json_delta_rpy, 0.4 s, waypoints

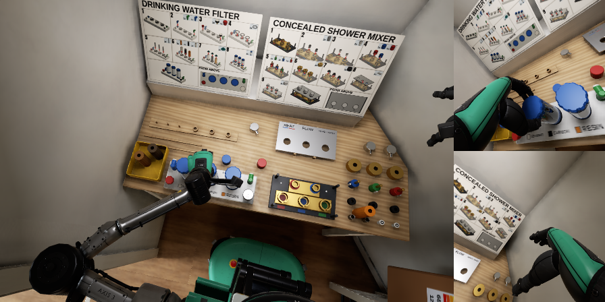R 585 -207 466, 21 0 -98, 98 0 21, 96, tips 15 -12 123, 21 106 124, 4 106 125, -13 107 122, -28 104 102. L 400 317 175, -2 0 -100, -95 -31 1, 47, tips 16 -15 125, 24 -77 125, 7 -78 125, -9 -40 59, -21 -39 54. Base. Camera 204 191 1023, 30 9 -95, 25 -97 -1

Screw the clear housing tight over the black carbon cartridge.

{"right": {"position": {"x": 0.6, "y": -0.4, "z": -0.5}}, "left": {"position": {"x": 1.0, "y": 0.1, "z": 0.7}, "rotation": {"roll": -0.2, "pitch": -0.5, "yaw": -41.5}, "grip": 0.34, "thumb": {"thumb_x": 3.1, "thumb_y": -41.0, "thumb_z": -13.0}, "index": {"index_x": -2.1, "index_y": 19.0, "index_z": -4.0}, "middle": {"middle_x": -1.1, "middle_y": 22.0, "middle_z": -5.9}, "ring": {"ring_x": -1.0, "ring_y": -0.1, "ring_z": -2.1}, "little": {"little_x": -0.1, "little_y": -1.2, "little_z": -1.7}}, "base": {"forward": -0.1, "left": 0.0, "turn_left": 0.0}}
